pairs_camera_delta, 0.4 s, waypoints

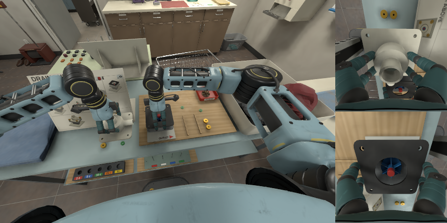R -43 17 551, 0 57 82, 16 81 -57, 112, tips 19 -71 128, 19 72 128, -19 72 128, -19 -72 128. L -226 48 470, 0 58 82, -15 -81 57, 60, tips 18 38 125, 19 -38 125, -19 -38 124, -19 38 124. Base. Head -9 54. Camera 582, 0 -58 -82

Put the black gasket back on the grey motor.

R: position x=+0 y=+4 z=+6 rotation rx=+0.1 ry=+0.3 rz=-0.3 thumb thumb_x=+0 thumb_y=+11 thumb_z=+4 index index_x=+0 index_y=-15 index_z=+6 middle middle_x=+0 middle_y=-19 middle_z=+6 ring ring_x=+0 ring_y=+17 ring_z=+5 | L: position x=+0 y=+0 z=+0 rotation rx=+0.0 ry=-0.1 rz=+0.0 grip=-15 thumb thumb_x=+0 thumb_y=-18 thumb_z=-3 index index_x=+3 index_y=+29 index_z=-9 middle middle_x=+3 middle_y=+29 middle_z=-9 ring ring_x=+3 ring_y=-29 ring_z=-9
